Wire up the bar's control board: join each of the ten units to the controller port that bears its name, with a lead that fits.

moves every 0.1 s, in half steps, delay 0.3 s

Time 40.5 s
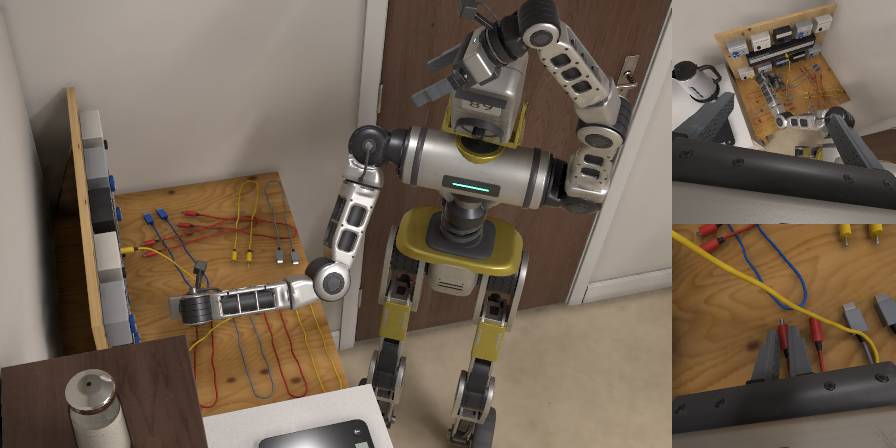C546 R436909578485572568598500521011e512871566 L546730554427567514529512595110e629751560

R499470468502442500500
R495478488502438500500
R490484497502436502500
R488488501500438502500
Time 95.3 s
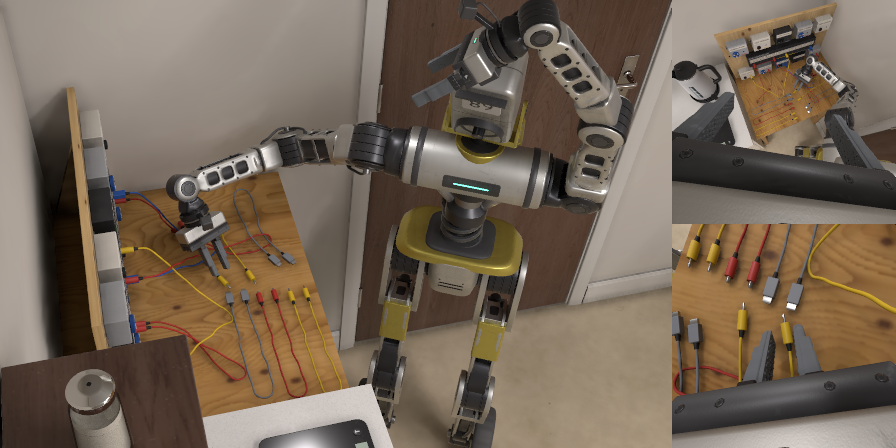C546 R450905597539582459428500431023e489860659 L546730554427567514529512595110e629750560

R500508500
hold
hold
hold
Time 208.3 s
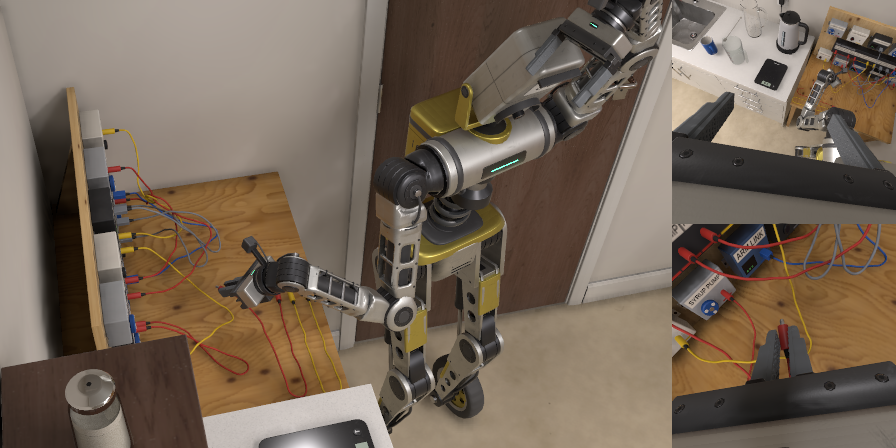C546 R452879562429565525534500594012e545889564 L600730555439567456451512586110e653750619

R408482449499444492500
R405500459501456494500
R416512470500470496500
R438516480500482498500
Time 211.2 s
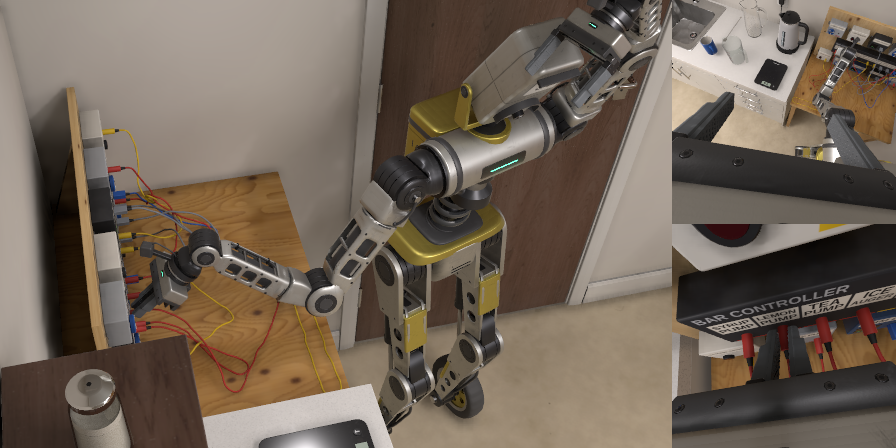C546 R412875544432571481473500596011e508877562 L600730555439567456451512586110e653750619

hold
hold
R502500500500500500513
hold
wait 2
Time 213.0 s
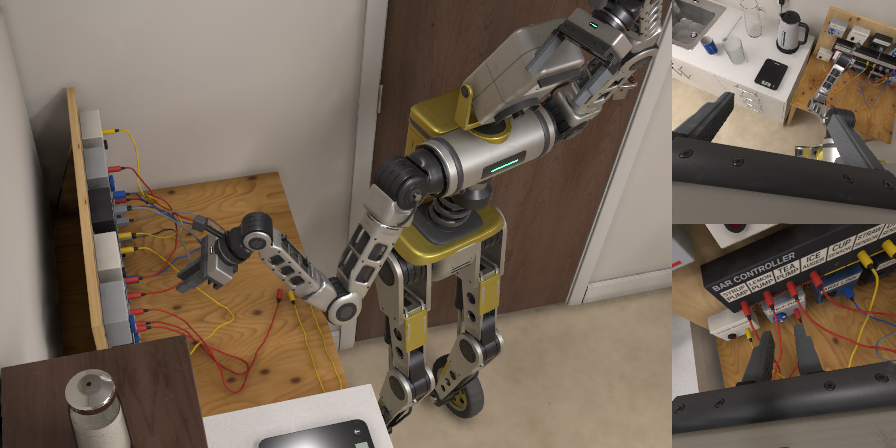C546 R437861553427568497496500600024e517881561 L600730555439567456451512586110e653750619

R578556549502564504500e596514505
R572554547502564502500e590498478
R566550546500564500500e573490471
R560544544500564498500e556480457
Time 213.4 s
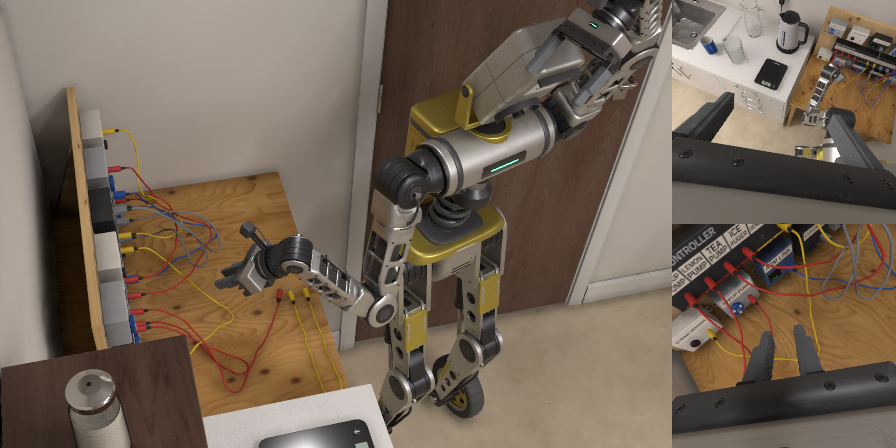C546 R456870563428564528536500593024e537889566 L600730555439567456451512586110e654750619

R556542543498564496500e541476452
R554542541496562496500e531470445
R551542539496562498500e522466440
R547546536494562497500e509464441
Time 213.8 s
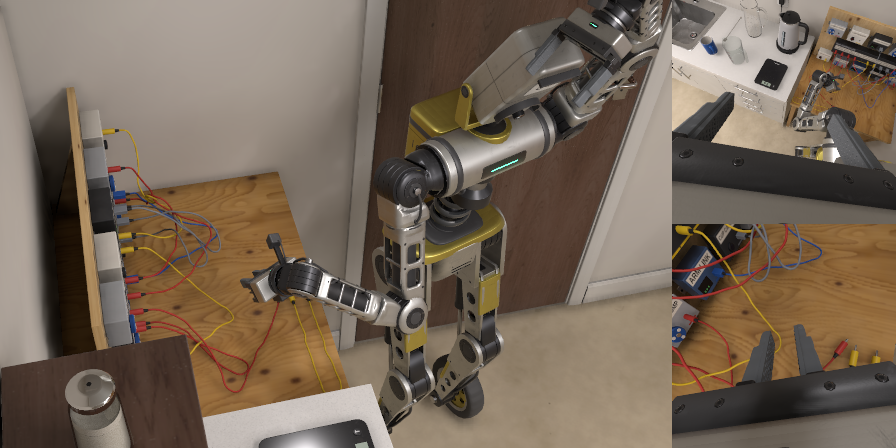C546 R472881574452565560578500562024e555886557 L600730555439567456451512586110e653750619

R543552534494562497500e495466447
R532556527494556497500e484470452
R519556516496546498500e475480468
R509546509496532500500
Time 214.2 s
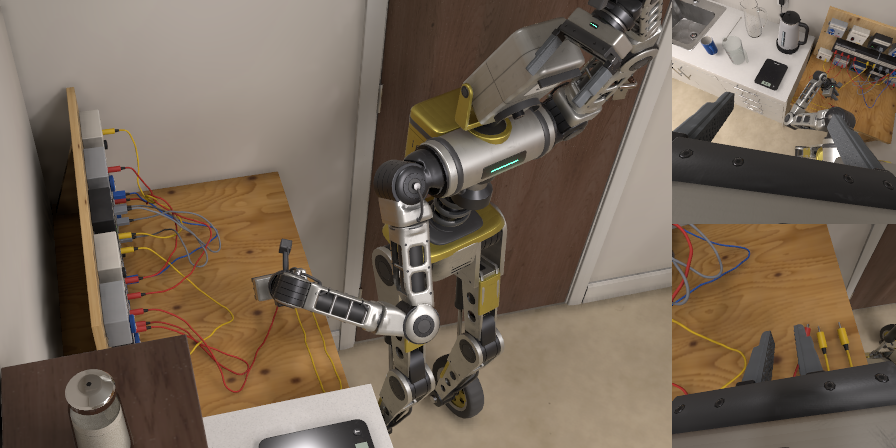C546 R482891582485568572598500521024e558879545 L600730555439567456451512586110e653750619

R504532504498522500500
R502516502
R500506500
R500502500498500500500
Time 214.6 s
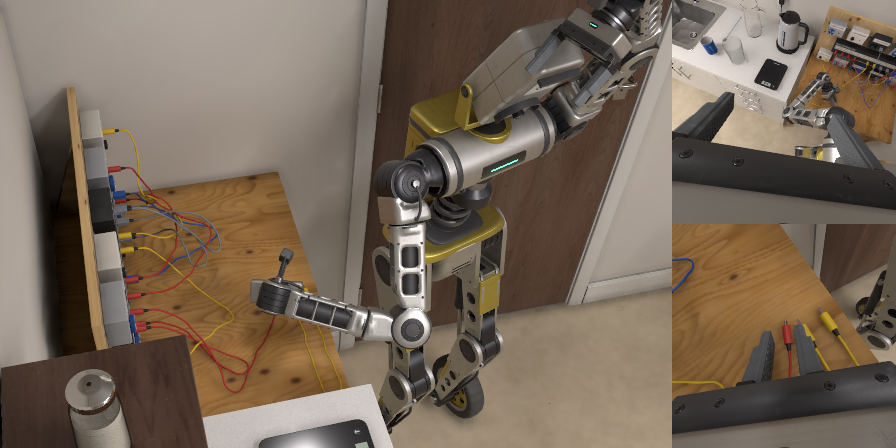C546 R484900585503570572600500496024e554876541 L600730555439567456451512586110e654750619

hold
hold
R497506508500500502500
R494514518
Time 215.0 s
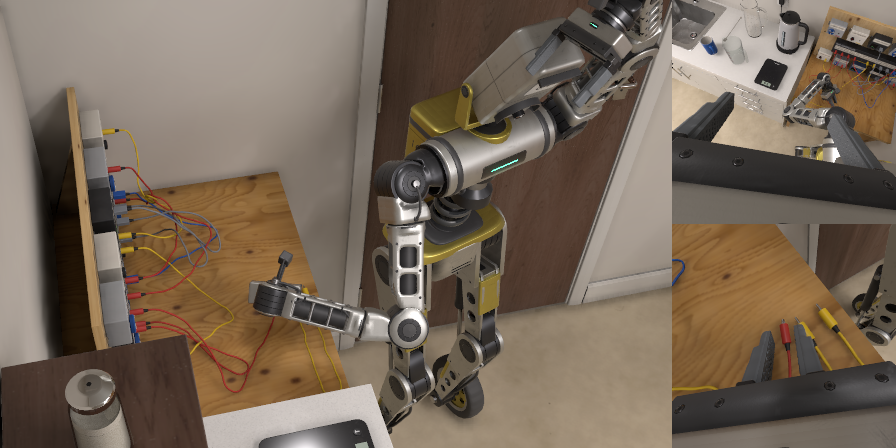C546 R485902585505570571600499493024e553876541 L600730555439567456451512586110e654750619

R496524520
R499532514
R499530508
R500522504
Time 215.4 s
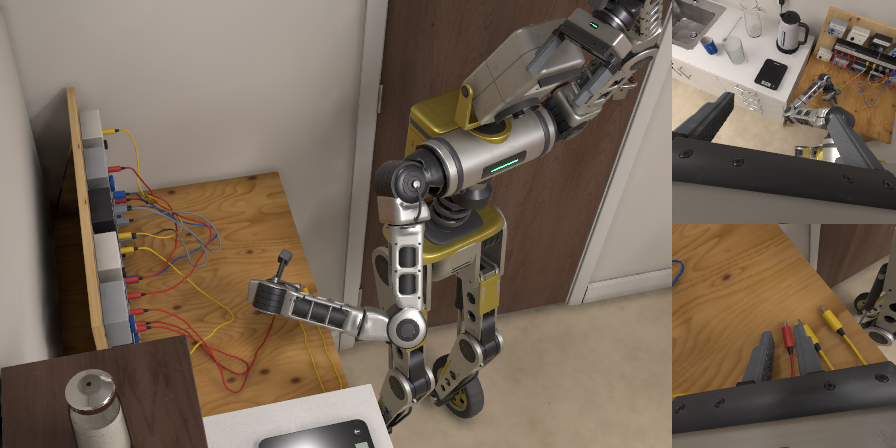C546 R484905587505570571600500493024e552877542 L600730555439567456451512586110e654750619

R500512500
hold
hold
R500500500500498500476
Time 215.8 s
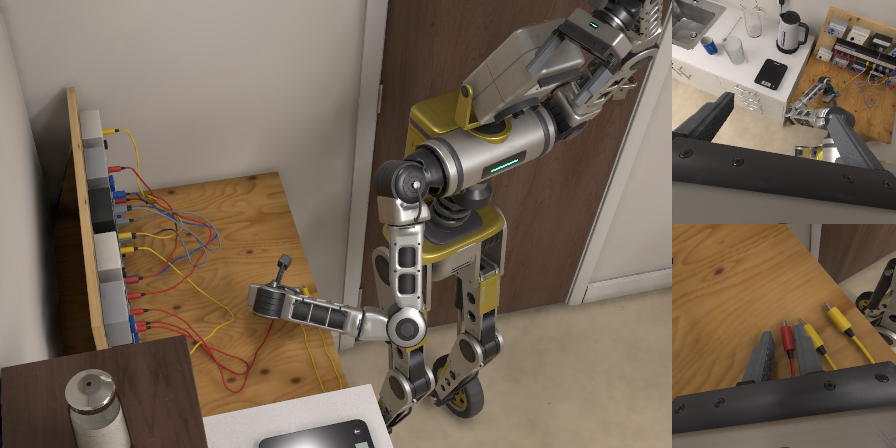C546 R484909589505570571600500493024e553878544 L600730555439567456451512586110e654750619

hold
hold
hold
R500498500
R500486500500496500500
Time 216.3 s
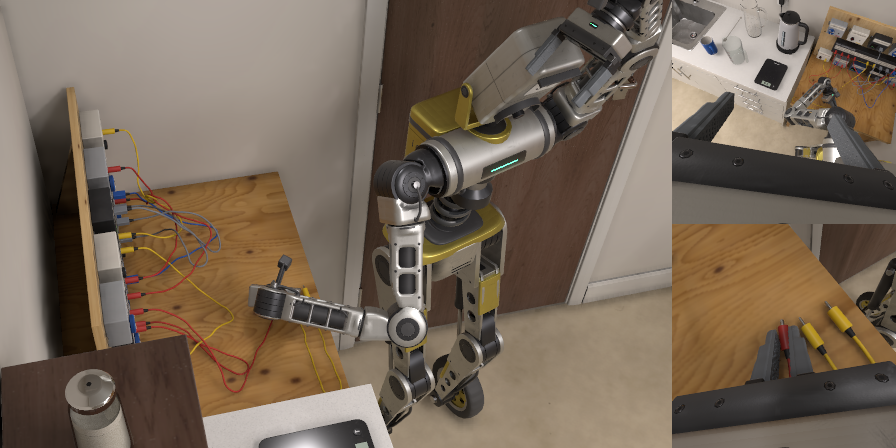C546 R484910589504570571600500494012e553878544 L600730555439567456451512586110e654750619

R500470500500490500500
R498450498500482500500
R493430491500472500500
R480416476500460500500
R467412461500450500500
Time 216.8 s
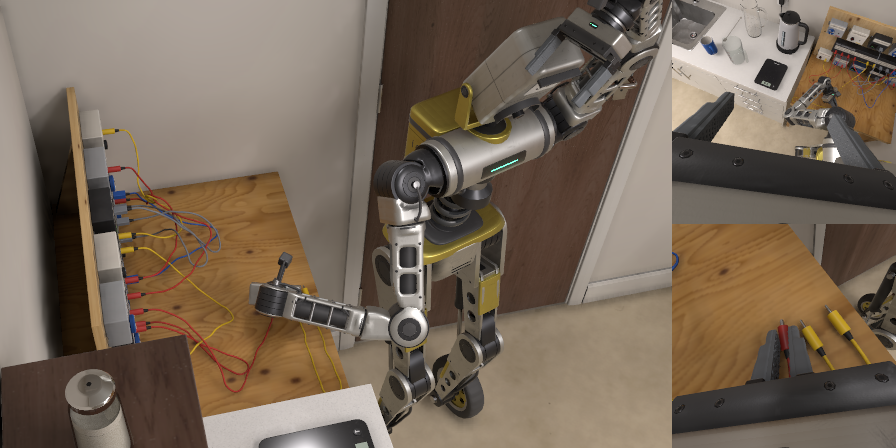C546 R484907588502570571600500497012e554878544 L600730555439567456451512586110e654750619

R455416446500446500500
R448424437500442500500e489496491
R444428431502442500500
R444430429502442500500
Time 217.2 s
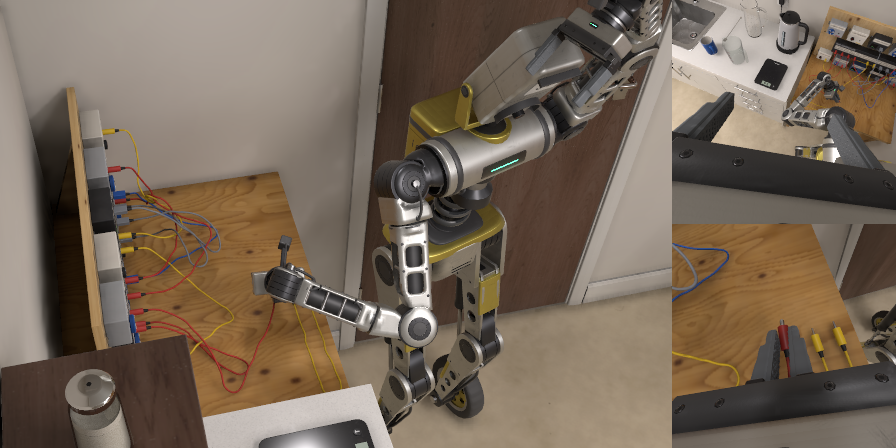C546 R479888582479571567595500530012e557876541 L600730555439567456451512586110e654750619

R446430429500442500500
R446430429498442502500
R448430427500444502500
R448430427500446500500e452474474
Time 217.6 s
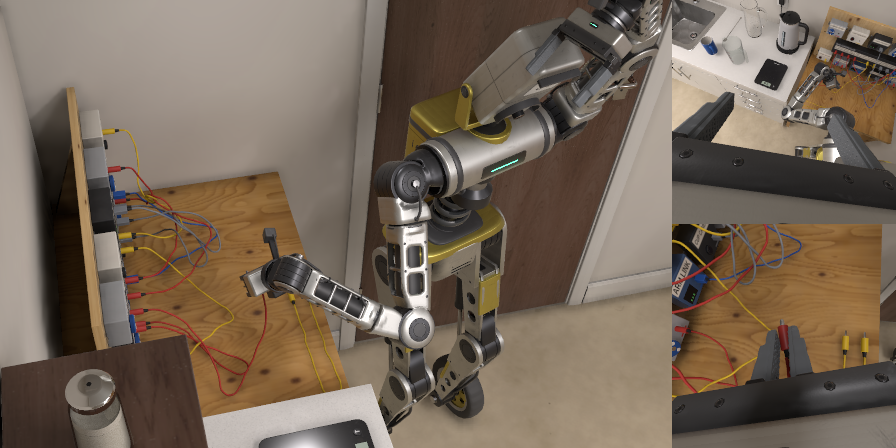C546 R467872567453570553574500567012e552873537 L600730555439567456451512586110e653750619

R451430425500446500500
R450428427500446500500
R448430427500446502500
R444436427500446502500
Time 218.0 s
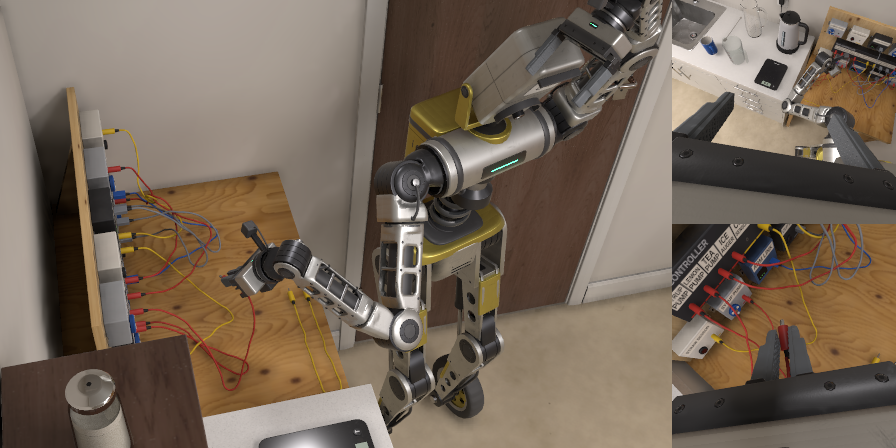C546 R457859554437570533546500589012e545869533 L600730555439567456451512586110e653750619

R432452430500446502500
R419470436500450500500e432458492
R420494452500460500500
R429512469500472502500
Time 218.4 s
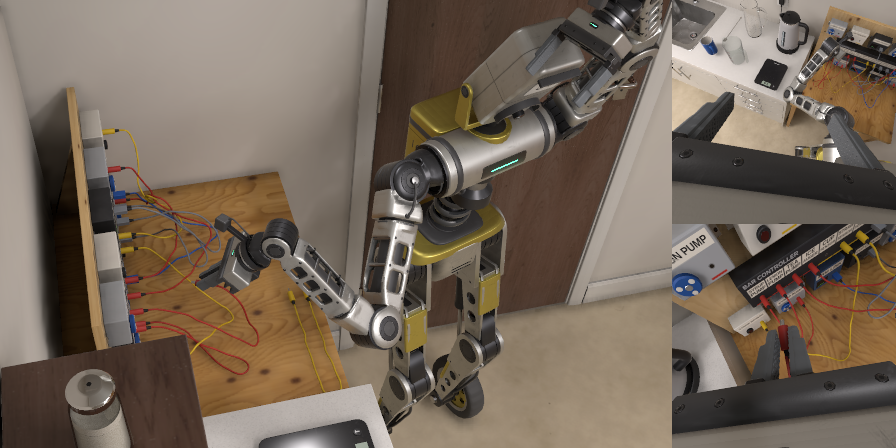C546 R446844538429570506508500600012e533859527 L600730555439567456451512586110e654750619

R448518481498482502500
R467514489498490500500
R482508496
R494504499500498500500
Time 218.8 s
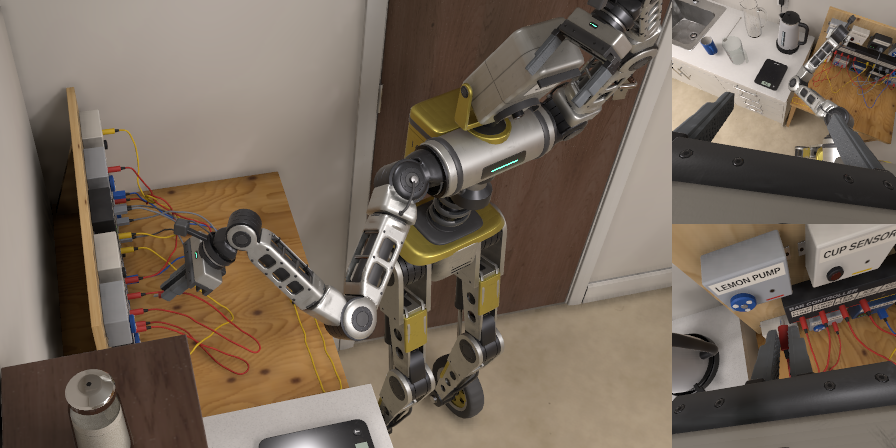C546 R429842527430570484477500597012e520851526 L600730555439567456451512586110e653751619

hold
hold
hold
hold
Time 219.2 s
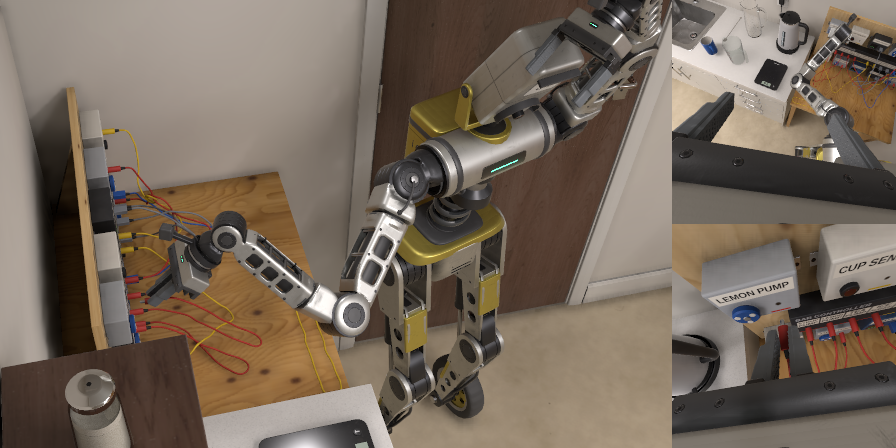C546 R425843526431570481473500596012e519850526 L600730555439567456451512586110e653751619

hold
R482504494
R467506489
R467504491
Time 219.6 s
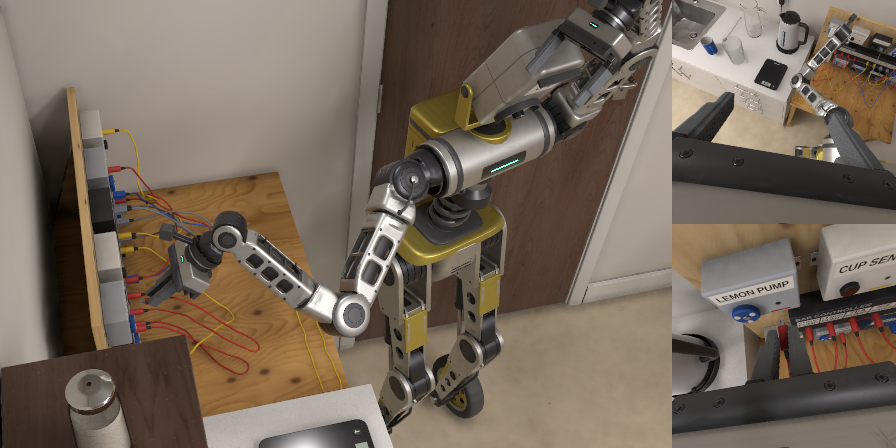C546 R425843526431570481473500596012e519850526 L600730555439567456451512586110e653751619

R478500494
R482498494
R482500494
R476500494
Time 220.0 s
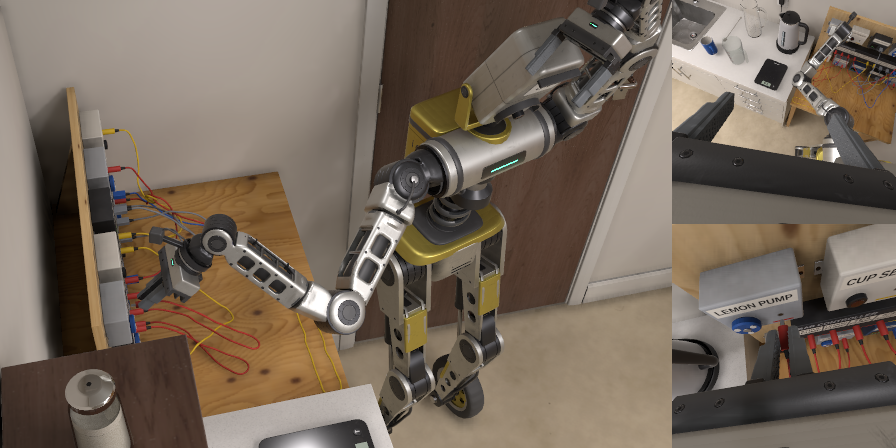C546 R420844524431570481473500596012e515848527 L600730555439567456451512586110e653751619

R472500493500500502500
R476500494
L494500497
R492500497
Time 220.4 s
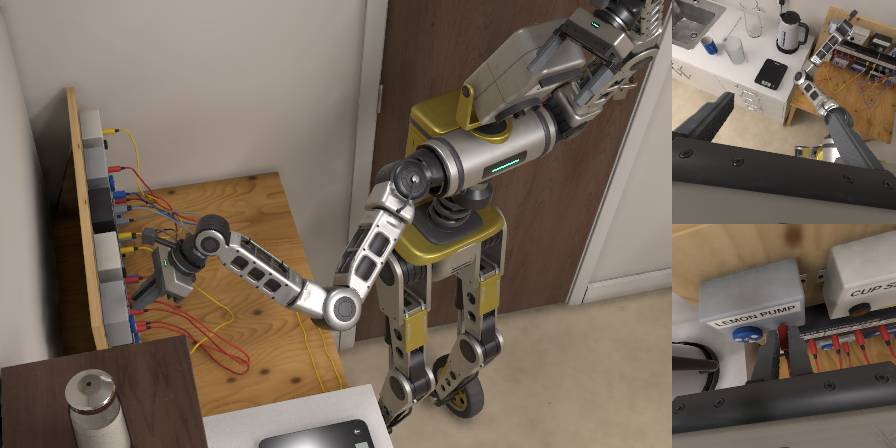C546 R418844523432571481473500596012e514847527 L601730556439566456451512586110e653751619

R502500500
hold
R504500502
L502500502
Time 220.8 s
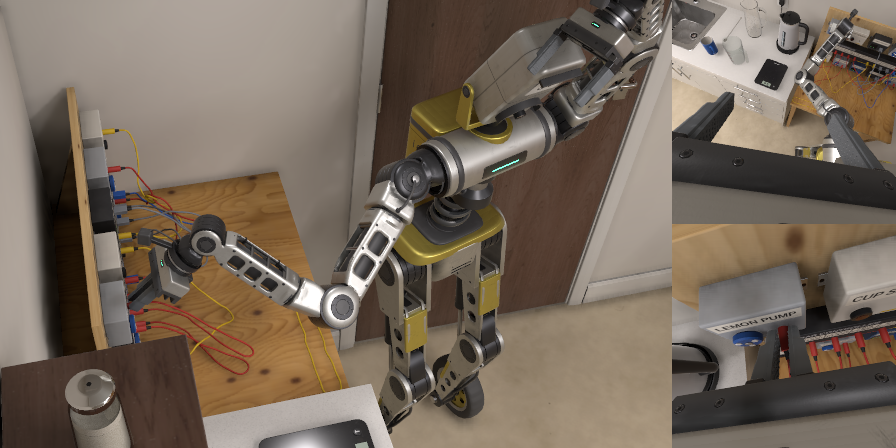C546 R417844523432571481473500596012e513847528 L601730555439566456451512586110e653751619

hold
R502500500500500498512
hold
hold
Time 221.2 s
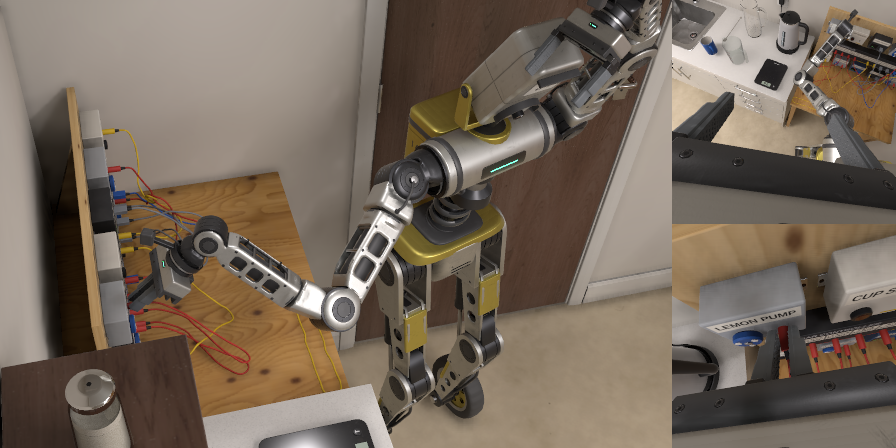C546 R417844523431570481473500596012e514847527 L600731555439567457451512586110e653751619

hold
R504498502
R516492505500504500500
R531482509500506500500
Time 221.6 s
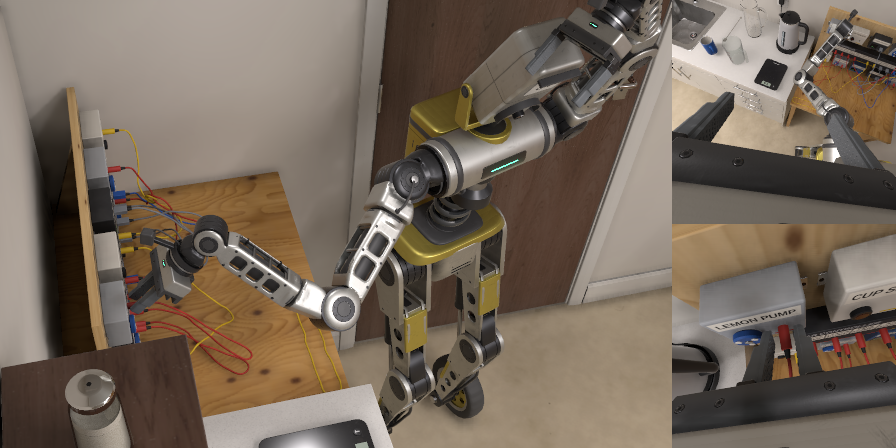C546 R417844523431570481473500596024e514847527 L600730555439567456451512586110e653751619

R553470513500510502500
R570464523500516502500
R587468536500522500500
R596480551500530500500e542530500
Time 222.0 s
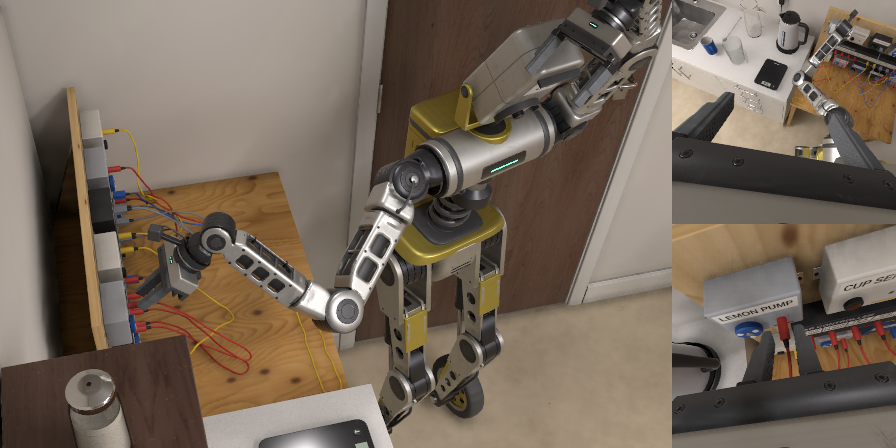C546 R422841525431570483476500597024e515848527 L600730555439567456451512586110e653751619

R592506567500538500500e549544509
R583532578502546500500e557554515
R575552583502548500500e560558522
R569562583500548500500e564560530
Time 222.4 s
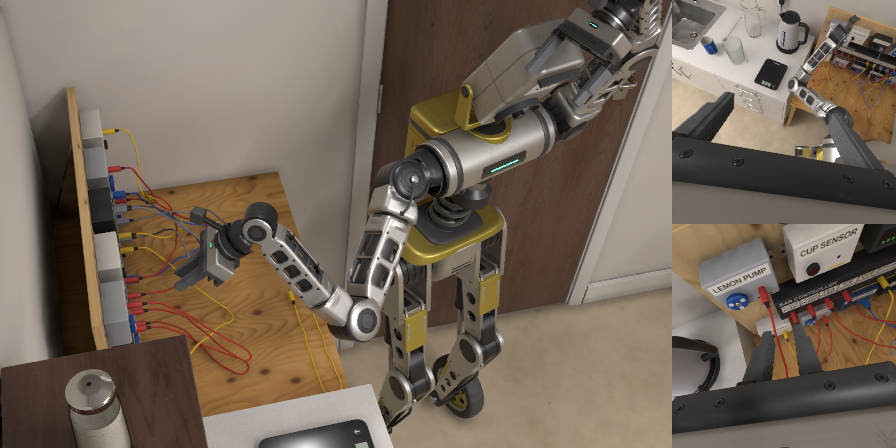C546 R441836533428569496494500600024e524852525 L600730555439567456451512586110e653750619

R567568582500548500500
R567570580502550500500
R569574575502550498500
R572574571500550498500e572542547
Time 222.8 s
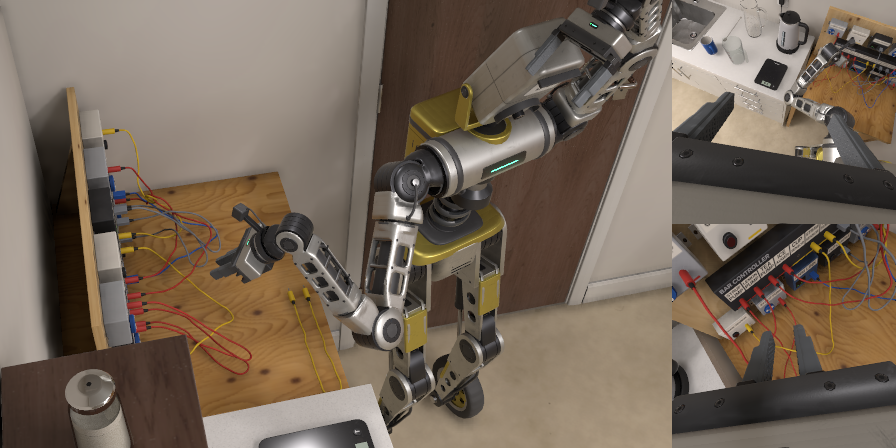C546 R456847550430569520528501596024e537864530 L600730555439567456451512586110e653751619

R572576567500550498500e572536551
R573578563500550498500e574528551
R573582557500548498500e574518549
R571584555500548498500e568512546
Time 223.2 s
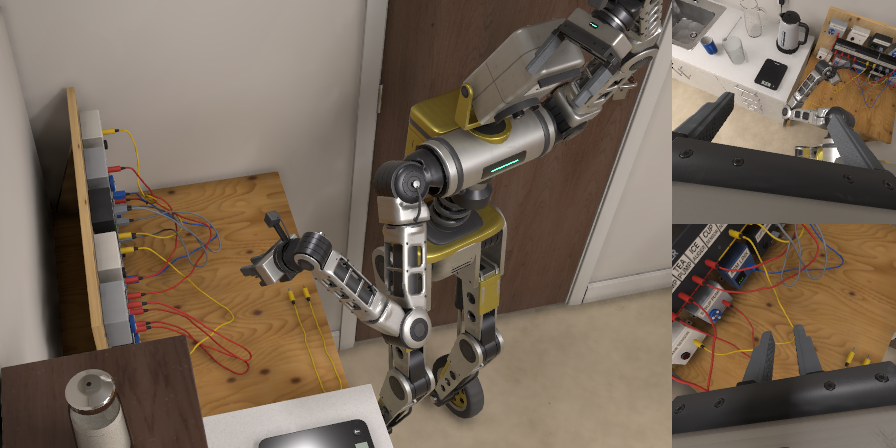C546 R473864568444569546564500577024e556876542 L600730555439567456451512586110e653750619

R564590550498548498500e556508543
R552596541498544500500e543504536 L500500500
R532592527498536500500e524504524
R515580515498526500500e505504512
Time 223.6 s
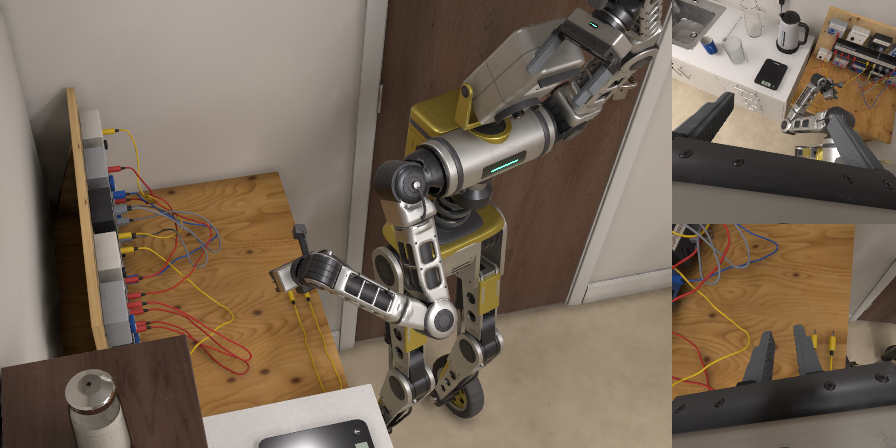C546 R488883580464570562586500550024e570879552 L600730555439567456451512586110e653750619

R503558508500518498500e495504506
R500538502500510498500e494504503
R500518500498504500500
hold
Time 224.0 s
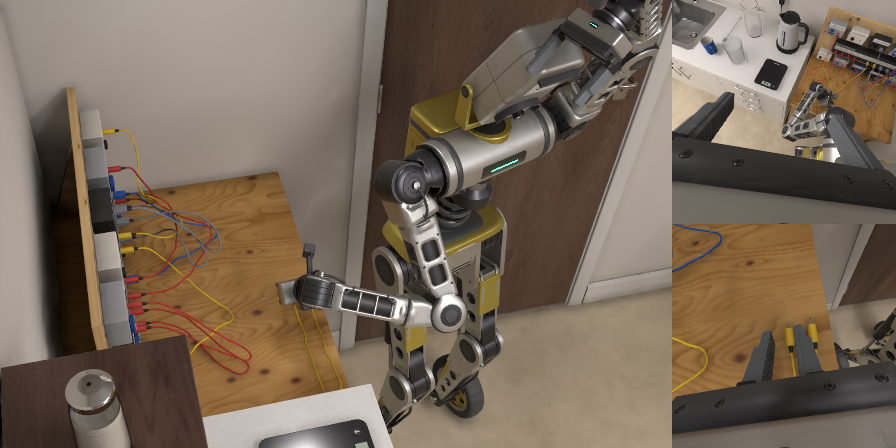C546 R492898584477570568595500532024e574880556 L600730555439567456451512586110e653750619

hold
R498500498500500500500
hold
R500500500
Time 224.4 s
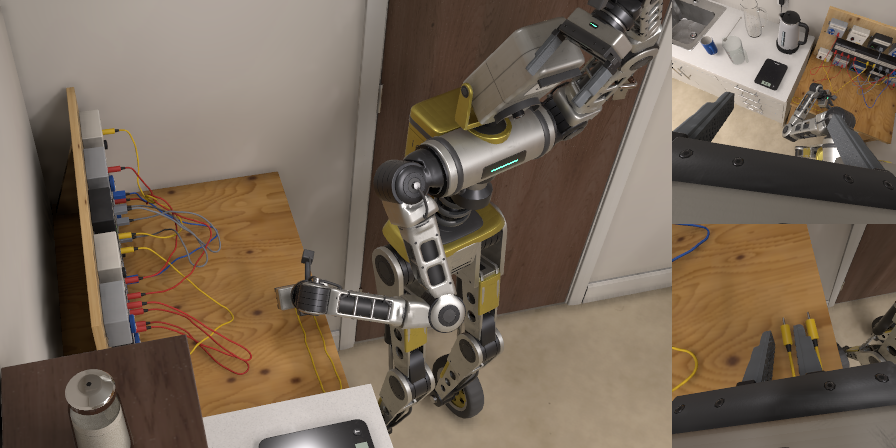C546 R492902584479570568596500530024e573880557 L600730555439567456451512586110e654750619

R500500502
R497508508
R495518514
R495528514
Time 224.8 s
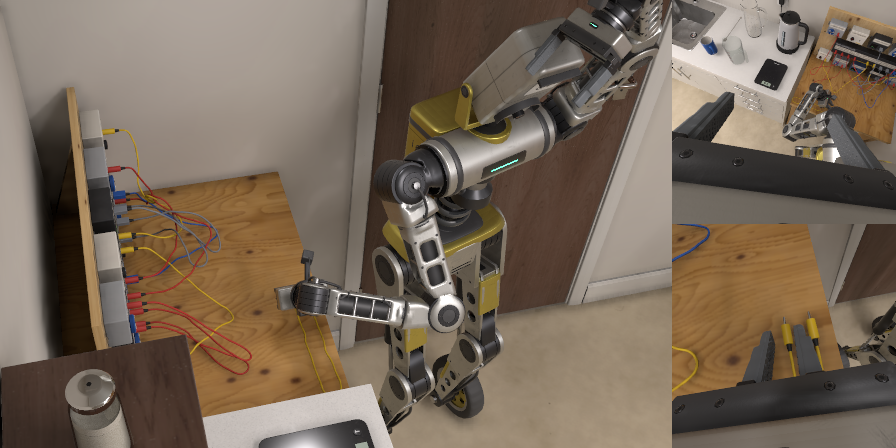C546 R492902584479570568596500529024e573880556 L600730555439567456451512586110e654750619

R497532510
R500526504
R500518502
R500510500
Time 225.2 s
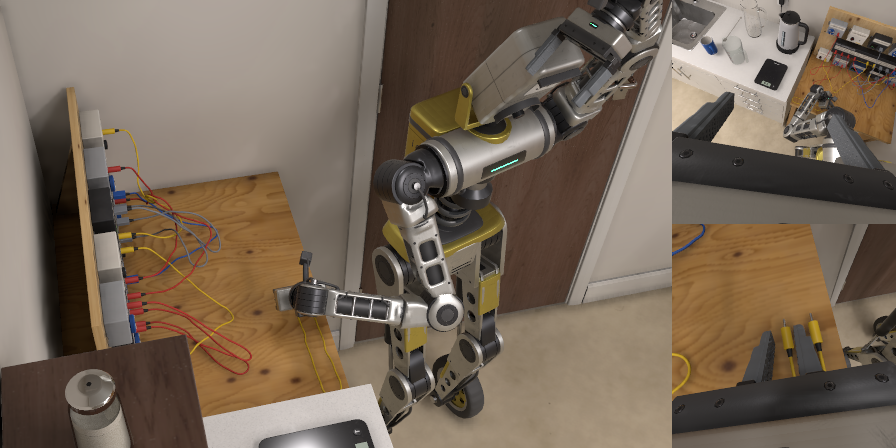C546 R491907586479570568596500529024e573882559 L600730555439567456451512586110e654750619

hold
hold
hold
R500500500500500500476
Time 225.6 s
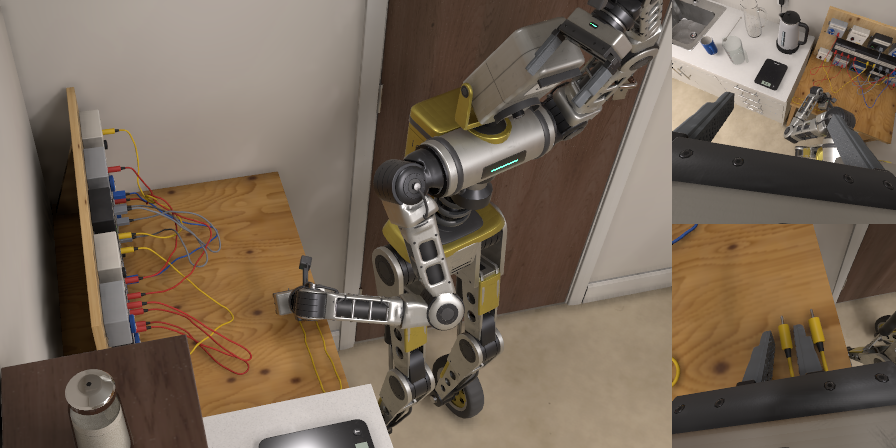C546 R491910587479570568596500529024e573882560 L600730555439567456451512586110e654750619

hold
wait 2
R500490500500498500500
R500474500500494498500
R496452500500488496500
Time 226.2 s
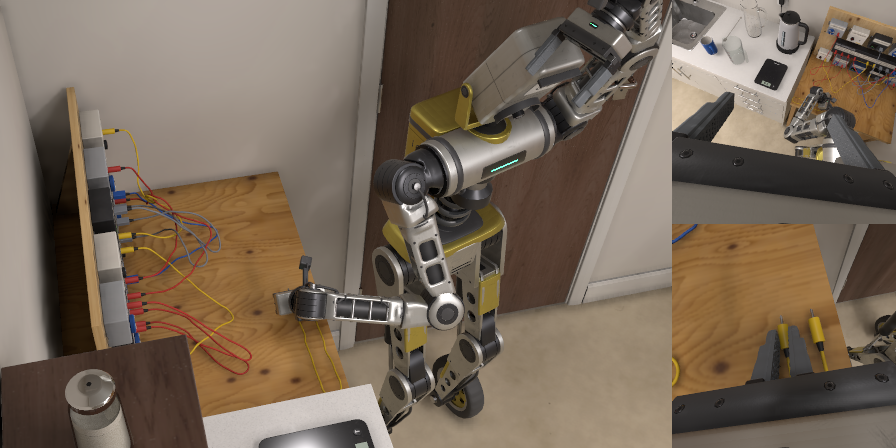C546 R491910587479570568596500529012e573882560 L600730555439567456451512586110e654750619

R490432497500480496500
R468420493501470494500
R439420490503458490500
R413428486505448488500e417520488
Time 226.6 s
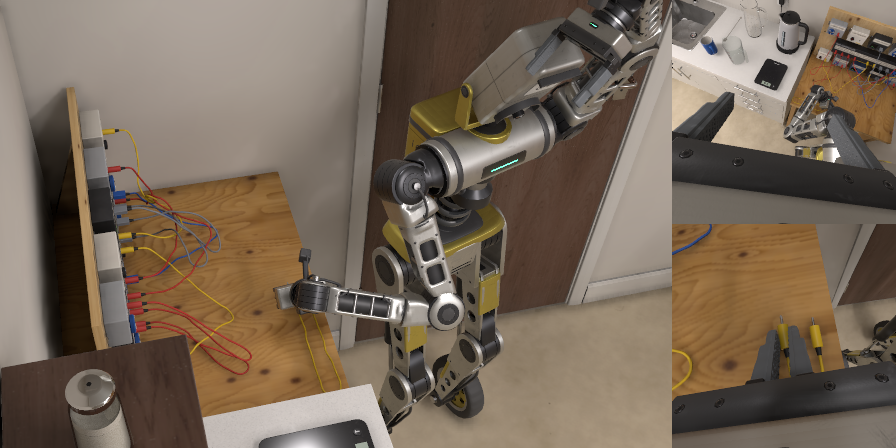C546 R490902587476570567593498536012e573882559 L600730555439567456451512586110e654750619

R399440483507442489500e404520493
R393448482507442491500e400514497
R391454484509440491500e399508503
R389456488511438493500e400504513
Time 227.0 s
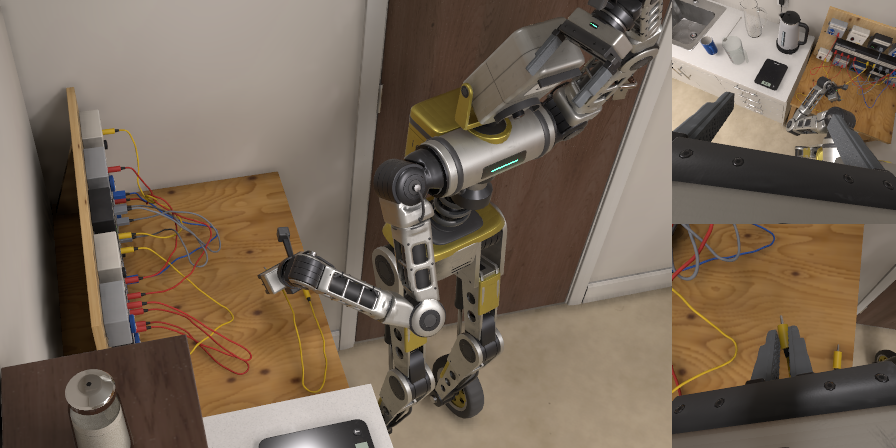C546 R476886584461572558577491564012e563884556 L600730555439567456451512586110e654750619

R388460492511438495500e404500521
R388464496512438497500e407496530
R390468498512436501500e410492536
R388478498512438501500e416490540
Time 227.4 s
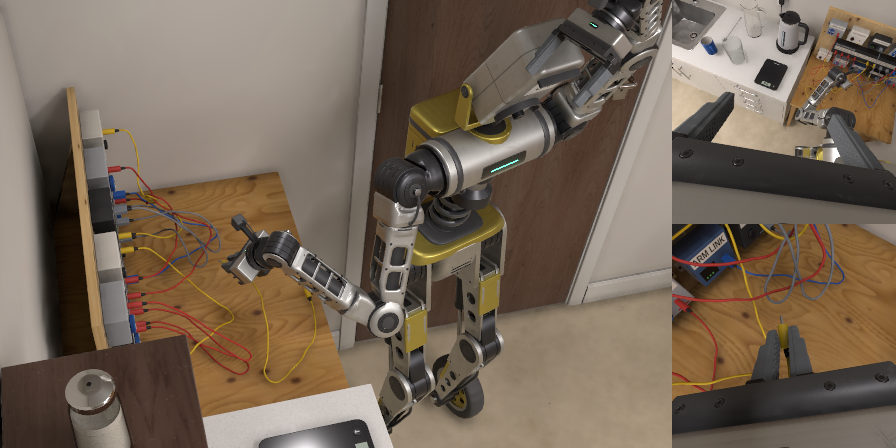C546 R450875581441571539537481591012e535885557 L600730555439567456451512586110e653750619

R386490496510442503500
R396506494508452503500
R414520492506464503500
R436524492504476502500
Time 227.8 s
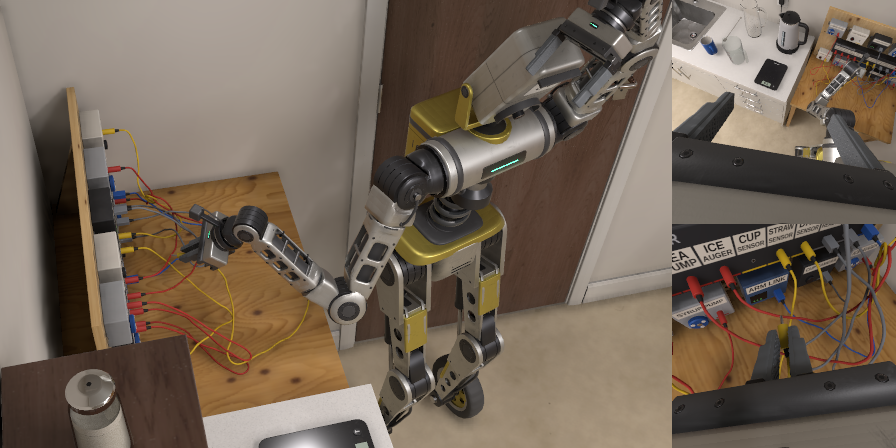C546 R426870580429569515494472596012e517883565 L600730555439567456451512586110e653750619

R456520496502486502500
R476514500500494502500
hold
R500504500
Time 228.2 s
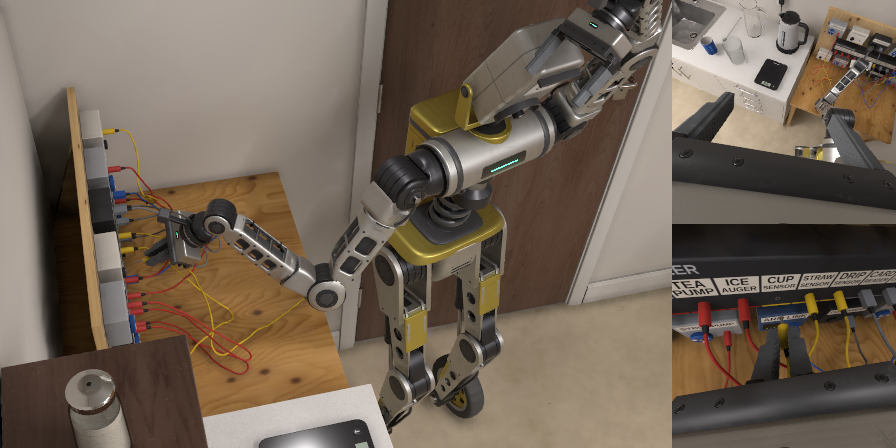C546 R411874578426567503476469592012e509880570 L600730555439567456451512586110e653750619

hold
hold
hold
R484502497
R470504493500498498500
